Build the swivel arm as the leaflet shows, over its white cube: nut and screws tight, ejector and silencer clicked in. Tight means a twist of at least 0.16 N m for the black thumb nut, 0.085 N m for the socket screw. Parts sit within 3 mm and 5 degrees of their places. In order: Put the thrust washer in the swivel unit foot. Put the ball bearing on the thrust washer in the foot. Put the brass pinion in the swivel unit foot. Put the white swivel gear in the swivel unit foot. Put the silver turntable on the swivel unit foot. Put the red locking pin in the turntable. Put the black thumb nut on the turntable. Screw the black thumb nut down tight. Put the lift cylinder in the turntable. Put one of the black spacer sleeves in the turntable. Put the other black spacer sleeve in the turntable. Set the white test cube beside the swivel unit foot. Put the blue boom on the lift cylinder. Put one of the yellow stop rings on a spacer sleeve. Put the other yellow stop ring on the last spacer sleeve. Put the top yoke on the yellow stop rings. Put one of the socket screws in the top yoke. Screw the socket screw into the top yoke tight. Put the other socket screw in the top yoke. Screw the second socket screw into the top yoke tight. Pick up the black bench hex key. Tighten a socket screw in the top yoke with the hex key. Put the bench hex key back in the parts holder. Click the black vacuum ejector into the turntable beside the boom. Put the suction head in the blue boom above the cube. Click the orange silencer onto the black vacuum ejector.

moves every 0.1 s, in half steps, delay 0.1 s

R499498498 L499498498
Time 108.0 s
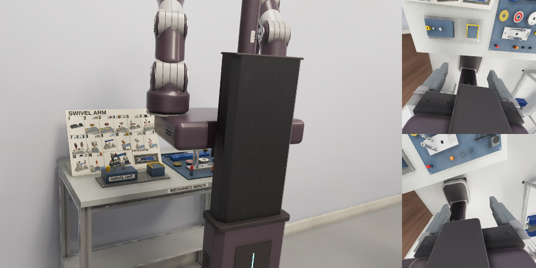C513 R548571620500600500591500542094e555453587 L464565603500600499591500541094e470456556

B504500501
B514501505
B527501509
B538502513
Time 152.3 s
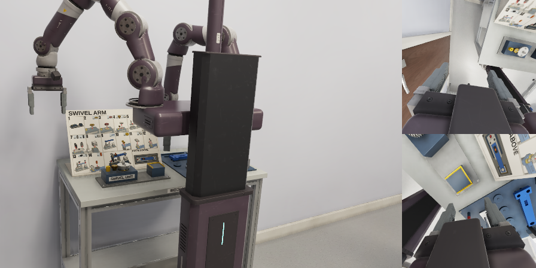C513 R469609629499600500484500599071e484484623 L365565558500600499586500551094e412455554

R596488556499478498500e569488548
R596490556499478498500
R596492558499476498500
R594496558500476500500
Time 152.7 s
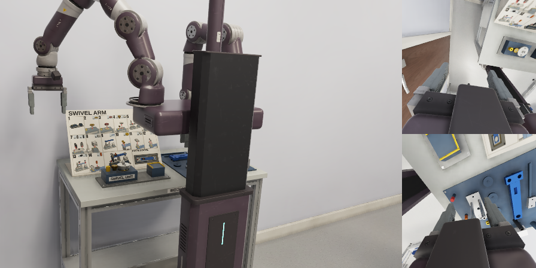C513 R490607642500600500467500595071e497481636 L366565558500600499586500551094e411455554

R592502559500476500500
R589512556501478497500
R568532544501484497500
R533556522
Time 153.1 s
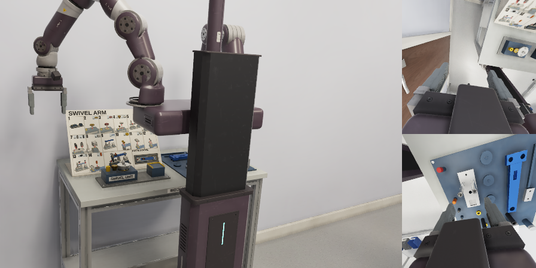C513 R511610655499600499450500587071e516484650 L366565558500600499586500551094e411455554

R507572508
R501578502
R500574500
R502560499
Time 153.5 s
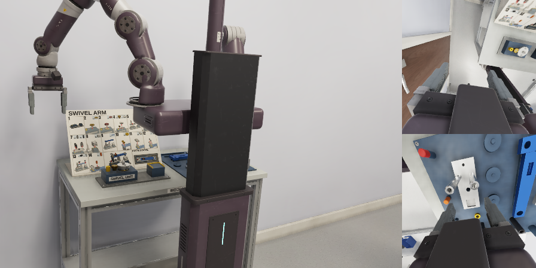C513 R513626656500600499448501586071e516501650 L365565558500600499586500551094e411455554

R503540501
R502518499
hold
hold
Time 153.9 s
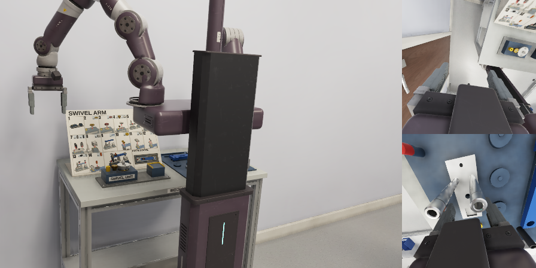C513 R513634656500600499448501586071e516507650 L366565558500600499586500551094e411455554

hold
hold
R502510499
R502520499
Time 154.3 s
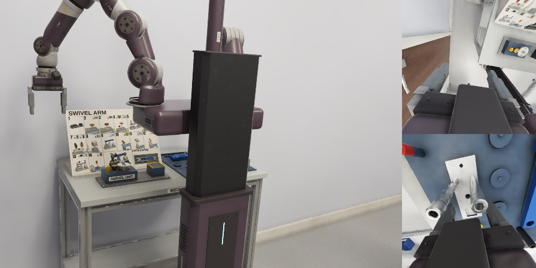C513 R513634656500600500449500586071e517508649 L366565558500600499586500551094e411455554

R502524499
R502522499
R502514499
R502502499503500501500
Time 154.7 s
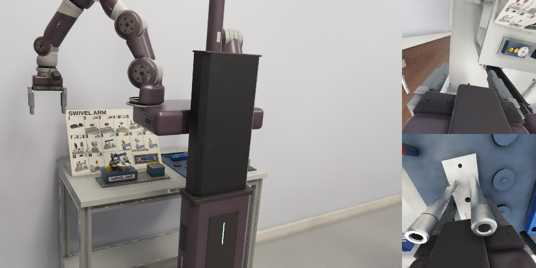C513 R513639656500600499449501586071e517512649 L366565558500600499586500551094e411455554

hold
R500498500500500500474
hold
R502500499
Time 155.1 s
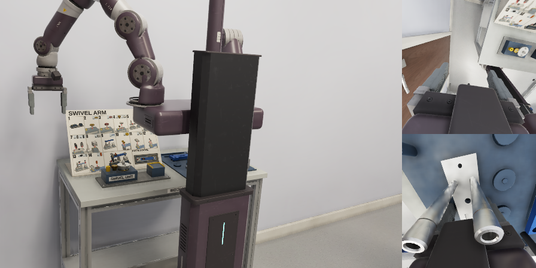C513 R513639656500600500449500586062e517512649 L366565558500600499586500551094e411455554

hold
hold
hold
R502484499
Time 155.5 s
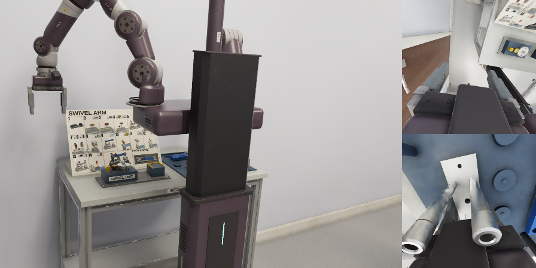C513 R513639656500600500448500586056e517512649 L366565558500600499586500551094e411455554

R497470497
R473460482
R445458462
R423460448
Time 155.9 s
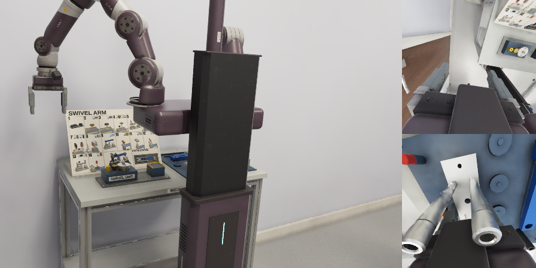C513 R507631653501600500449500586056e512505644 L366564558500600499586501551094e412455554

R415464443
R412466442
R412468442
R414472441 Le506506500
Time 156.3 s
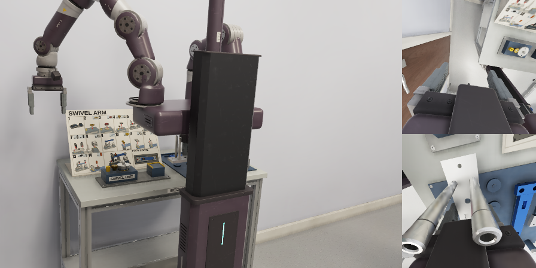C513 R489625642501600501449500586056e500499635 L365565558500600499586500551094e412455554

R414474441
R414476441e407476464 Le502500499
R414476441e422478457
R413478439e444486448
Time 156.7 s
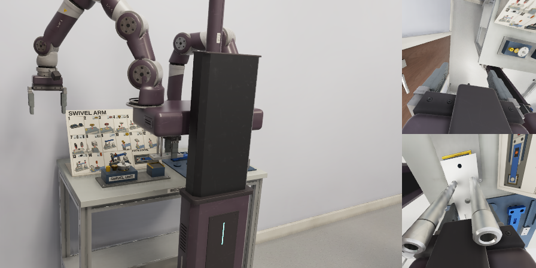C513 R469619630501600500449500586056e483493626 L365565558500600499586501551094e412455554

R411476440e461490442
R409476440e470494445
R408478441e473504448 Le500498500
R406480442
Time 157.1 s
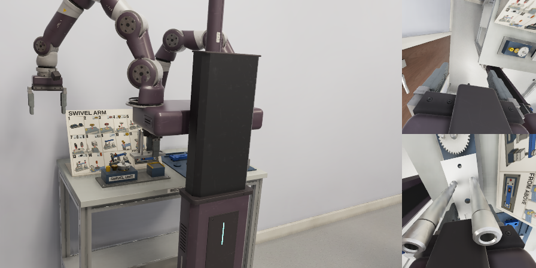C513 R450615617501600501449500586056e473491614 L365565558500600499586500551094e412455554

R406484444
R417496450
R432506458
R462512475
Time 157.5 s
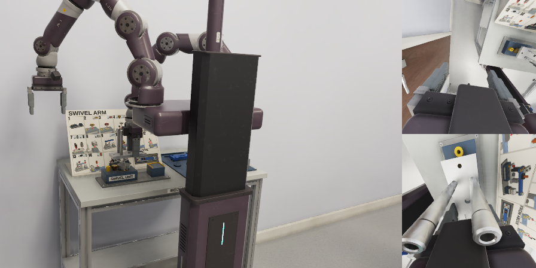C513 R430614604501600500449500586056e466497603 L365565558500600499586500551094e412455554

R489512491
R499506498
hold
hold
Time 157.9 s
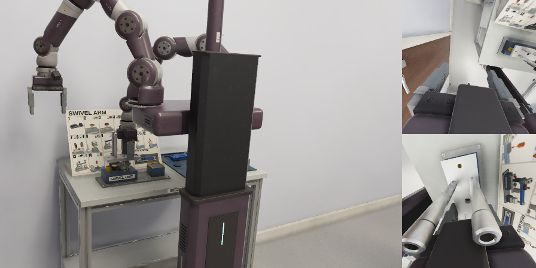C513 R428616603500600500449500586056e465499602 L366565558500600499586500551094e412455554

hold
hold
R502504499
R504510499
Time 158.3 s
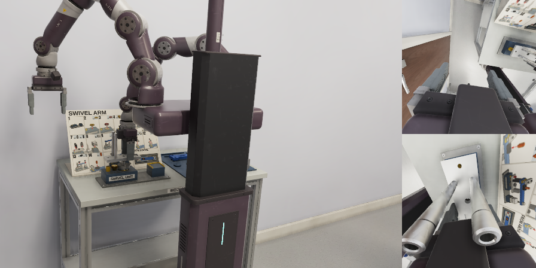C513 R428617603501600500449500586056e465500602 L365565558500600499586500551094e412455554

R504512499499500503500
R502510499
R502510499
R502510499
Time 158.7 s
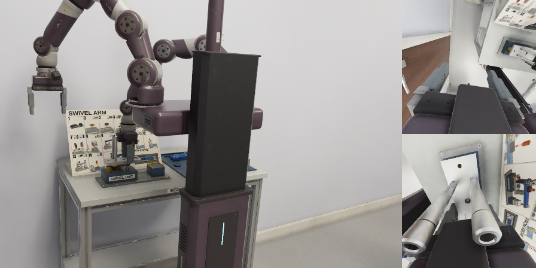C513 R428620603500600499449500586056e464502603 L365565558500600499586500551094e412455554

hold
hold
hold
hold
R502502499
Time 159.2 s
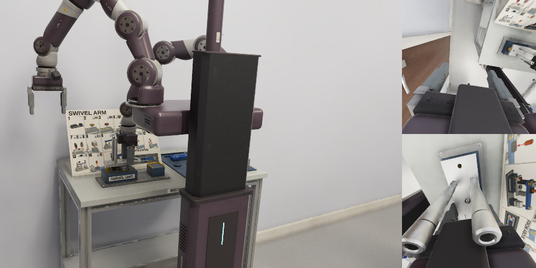C513 R428621603500600500449500586056e464504603 L365565558500600499586500551094e412455554

R502506499
hold
hold
R502502499500500500514
R502502499500500500508
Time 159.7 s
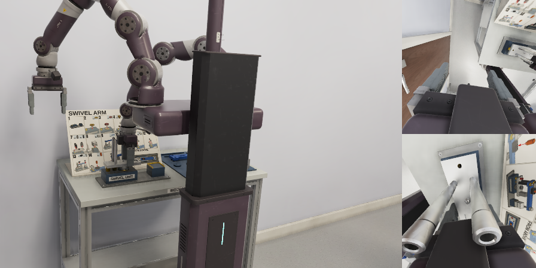C513 R428622603500600500449500586056e463505603 L366565558500600499586500551094e412455554

hold
hold
R504492499
R504460499
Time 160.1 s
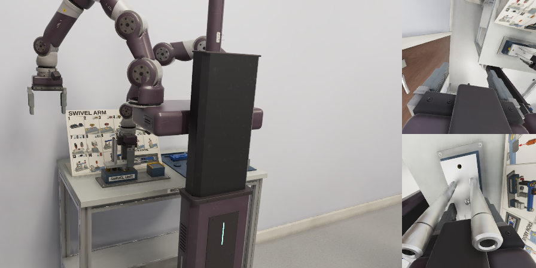C513 R428623603500600500448500586064e463505603 L365565558500600499586500551094e412455554

R511432501
R547448513
R585482526502500499463
R607504533
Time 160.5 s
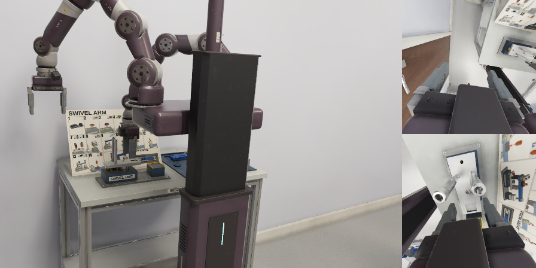C513 R434613605499600500449500586064e469493604 L365565558500600499586500551094e412455554

R614512535
R614516535499500498500
R613516533
R613514533e540502537 Le500498500
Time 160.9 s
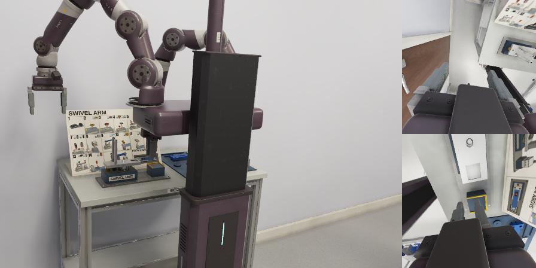C513 R458616613500600500448500586027e475491612 L366565558500600499586500551094e412455554

R615514532e544506542
R613516533e539510552
R609518534
R596522528
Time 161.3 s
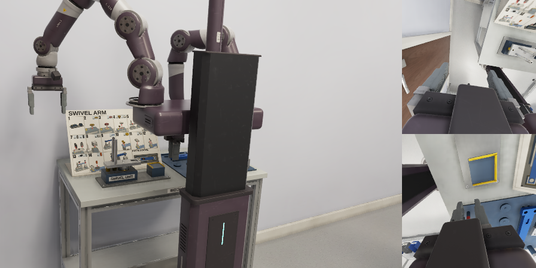C513 R479619620500600499448500586027e482492620 L366565558500600499586500551094e412455554

R579526521e514516527 Le506506500
R546522511
R518516504
hold
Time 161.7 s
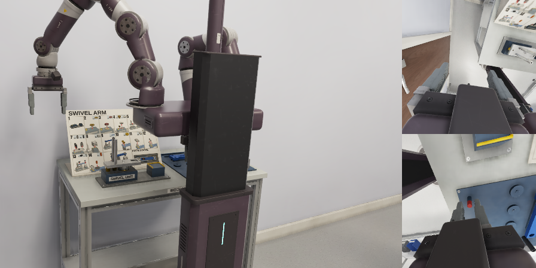C513 R495624625500600500448500586027e488498631 L366565558500600499586500551094e412455554

hold
hold
hold
R504510501
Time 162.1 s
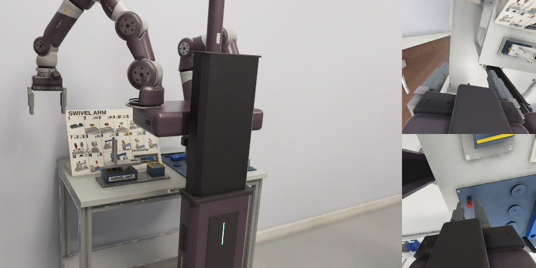C513 R495625625500600500448500586027e488498630 L365565558500600499586500551094e412455554

R506520498
R504524499
R502522499
R502512499
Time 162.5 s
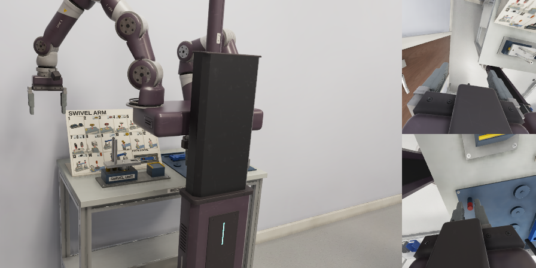C513 R495629625500600500448500586027e487504631 L365565558500600499586500551094e412455554

hold
hold
R504500499500500500482
hold
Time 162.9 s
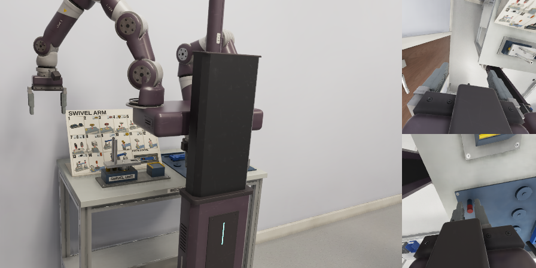C513 R495630625500600500448500586027e487504631 L365565558500600499586500551094e412455554

hold
hold
R503500501500500500496
hold
R502500499
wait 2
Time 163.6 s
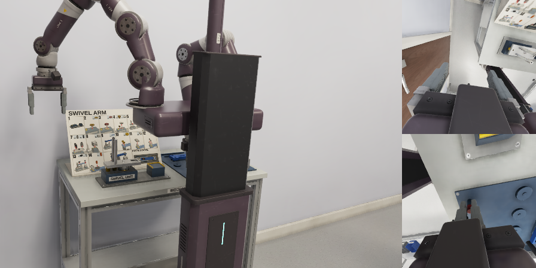C513 R495630625501600500449500586013e487504631 L365565558500600499586500551094e412455554

R502480499
R502460499
R502444499
R497436499
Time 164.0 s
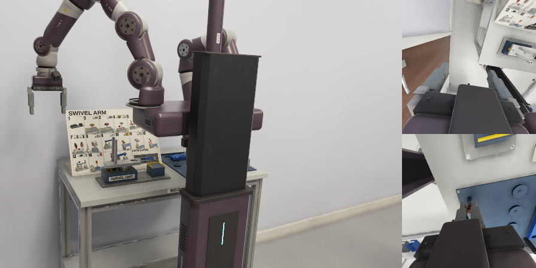C513 R495623625500600500448500586013e488496630 L365565558500600499586500551094e412455554

R468438488
R436446475
R417450467498500501500e476452443
R412456467e467460452 Le498498501
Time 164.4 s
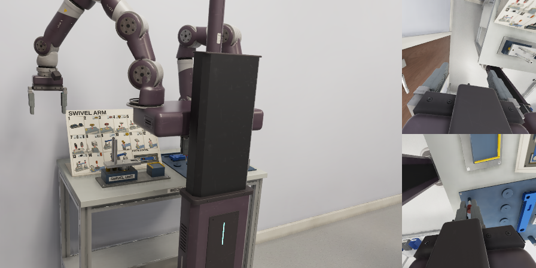C513 R483610620501600500449500586013e486483619 L366565558500600499586500551094e412455554

R411458469e459464461 Le502502499
R413458469e454466465 Le504504499
R413458469e464470464 Le502502499
R410460466
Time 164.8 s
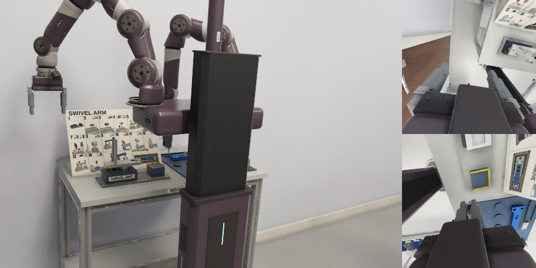C513 R466602614501600500449500586013e479477613 L366565558500600499586500551094e412455554

R409458464
R412456465
R410456466
R410456466
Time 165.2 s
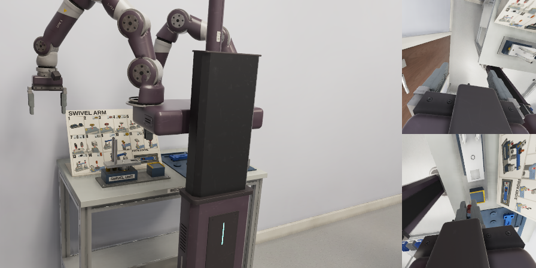C513 R446593606500600500449500586013e477473605 L366565558500600499586500551094e412455554

R412458467
R412460467
R412464467500500500500
R412472465
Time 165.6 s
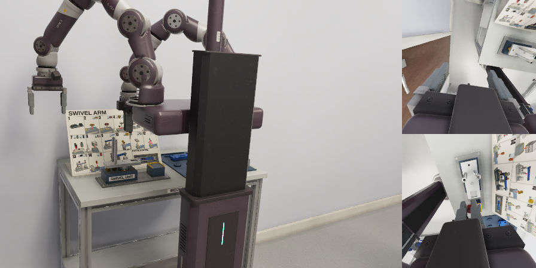C513 R426585598501600500448500586013e473474600 L365565558500600499586500551094e413455554

R412494467
R424520471
R456552483
R485576494
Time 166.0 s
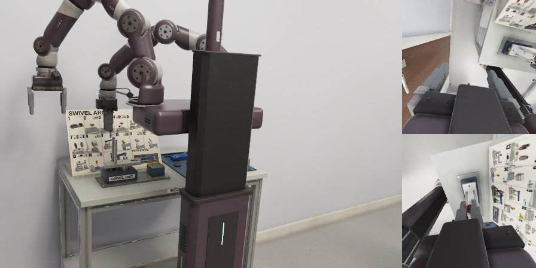C513 R408588591502600500448501586013e463488595 L365565558500600499586500551094e413455554

R503584501
R505584502
R504574501
R504558501
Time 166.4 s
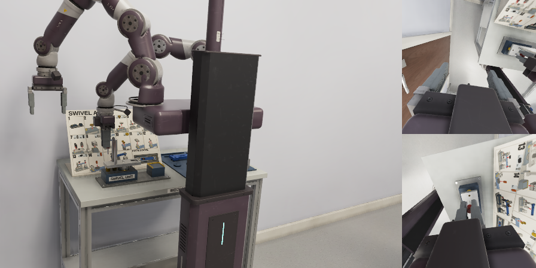C513 R408604591502600500448501586013e459498595 L366565558500600499586500551094e413455554

R504532501
R504510501501500502500
R504500501
hold
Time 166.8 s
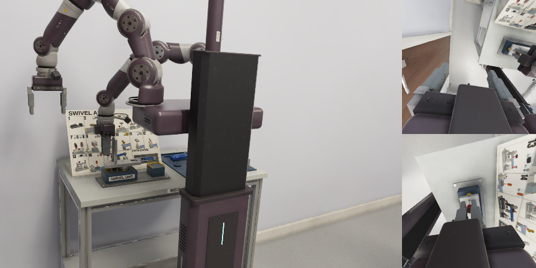C513 R408610591501600500448500586013e458504595 L365565558500600499586500551094e413455554

hold
R503504501
R504510501
R504510501
R504508499
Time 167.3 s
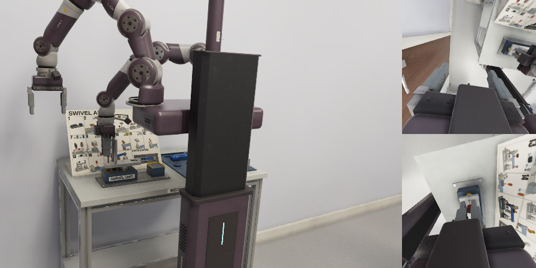C513 R408611591501600500448500586013e458505595 L365565558500600499586500551094e413455554

R504506499
hold
hold
hold
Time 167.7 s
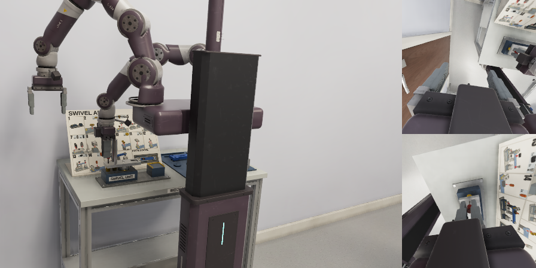C513 R408613591501600500448500586013e458506595 L365565558500600499586500551094e413455554

R503510501
R503524501
R502526499
R502520499
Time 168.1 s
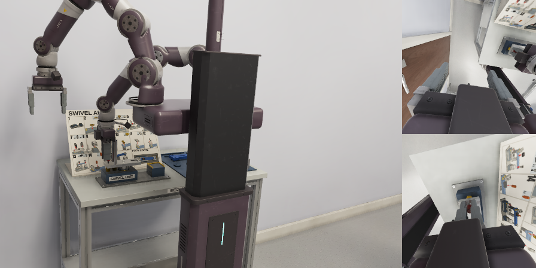C513 R408616591501600500448500586013e457509595 L366565558500600499586500551094e413455554

R502510499
hold
hold
R502500499500500500515
R502500499500500500508
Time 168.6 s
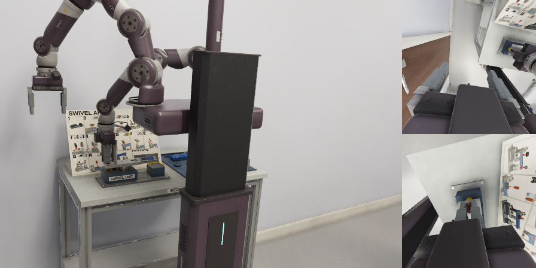C513 R408618591501600500448500586013e457511595 L366565558500600499586500551094e413455554

hold
hold
R504494501
R504472501
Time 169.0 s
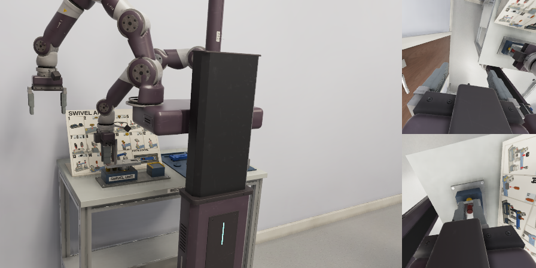C513 R408619591501600500448500586021e457511595 L365565558500600499586500551094e413455554

R502446499
R502426499
R504416499
R504410499
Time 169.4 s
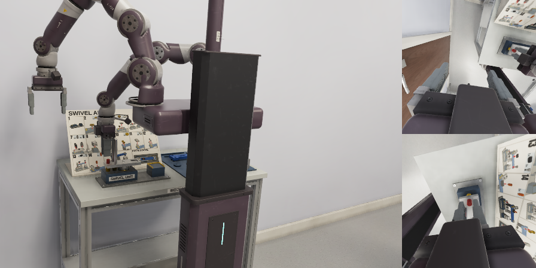C513 R408606591500600500448500586021e459499595 L365565558500600499586500551094e413455554

R508414504
R539440527500502500500
R571470552499504503518
R588494565498506505500
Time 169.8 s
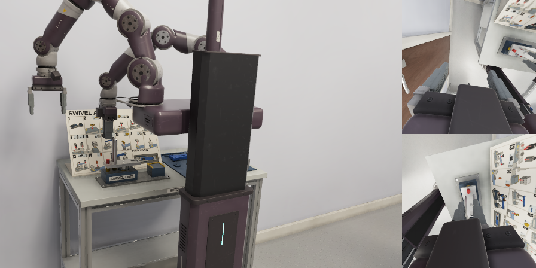C513 R413591595499600500449499586021e466484599 L365565558500600499586500551094e413455554

R591508568496506506500
R591520566495504504500
R591528566497504503500
R588530565498506505500
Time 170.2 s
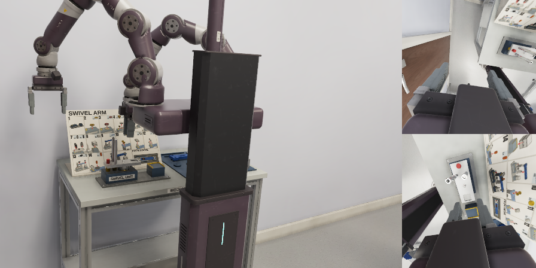C513 R430593609495600497452500588039e472478606 L366565558500600499586500551094e413455554

R588530565498506505500e522498556 Le498502501
R591530566499506504500
R591530566499506504500
R591532566499506504500
